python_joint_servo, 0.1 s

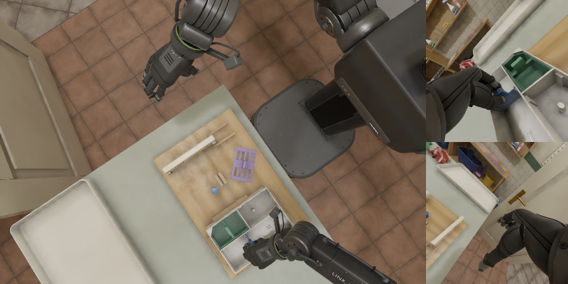R joints -10 127 31 112 106 -61 42, 478 -280 356, 0 0 -100, 100 0 0, 81, tips 13 -10 103, 18 89 104, 3 90 105, -11 90 102, -24 88 86. L joints 105 41 -123 113 48 -58 90, 543 149 78, 4 2 -100, -100 1 -4, 3, tips 13 -31 104, 20 -47 105, 6 -47 105, -8 -36 47, -18 -35 43. Torso joints 686. Base. Camera 517 -93 963, -6 -7 -100, -82 57 0
right.servo_j([-0.181, 2.221, 0.533, 1.962, 1.852, -1.059, 0.740])
right.gripper.move(0.081)
right.move_thumb(0.013, -0.010, 0.103)
right.move_index(0.018, 0.089, 0.104)
right.move_middle(0.003, 0.090, 0.105)
right.move_ring(-0.011, 0.090, 0.102)
right.move_little(-0.024, 0.088, 0.086)
left.servo_j([1.839, 0.712, -2.150, 1.972, 0.835, -1.010, 1.567])
left.gripper.move(0.003)
left.move_thumb(0.013, -0.031, 0.104)
left.move_index(0.020, -0.047, 0.105)
left.move_middle(0.006, -0.047, 0.105)
left.move_ring(-0.008, -0.036, 0.047)
left.move_little(-0.018, -0.035, 0.043)
torso.move(0.686)
base.move(0.000, 0.000, 0.000)

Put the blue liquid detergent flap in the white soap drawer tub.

right.servo_j([-0.184, 2.224, 0.534, 1.959, 1.853, -1.058, 0.739])
left.servo_j([1.832, 0.710, -2.152, 1.967, 0.830, -1.007, 1.570])
left.gripper.move(0.000)
left.move_thumb(0.014, -0.037, 0.102)
left.move_index(0.019, -0.044, 0.104)
left.move_middle(0.005, -0.044, 0.104)
